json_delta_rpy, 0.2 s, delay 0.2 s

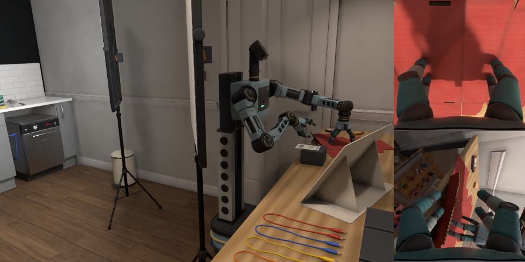R 357 183 890, 48 74 -47, 26 39 88, 63, tips 19 -40 131, 19 40 131, -19 40 131, -19 -39 131. L 554 165 836, 0 0 -100, 92 40 0, 112, tips 18 65 131, 19 -66 131, -19 -65 131, -19 64 132. Base. Camera 742 -1769 1392, -52 82 -25, 85 53 -4

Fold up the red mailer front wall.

{"right": {"position": {"x": 0.4, "y": 0.3, "z": 0.8}}, "left": {"position": {"x": 7.2, "y": -0.1, "z": 0.7}, "rotation": {"roll": 0.0, "pitch": 0.0, "yaw": -0.6}, "thumb": {"thumb_x": 1.1, "thumb_y": 0.9, "thumb_z": -0.6}, "ring": {"ring_x": 0.0, "ring_y": 1.1, "ring_z": -0.1}}}
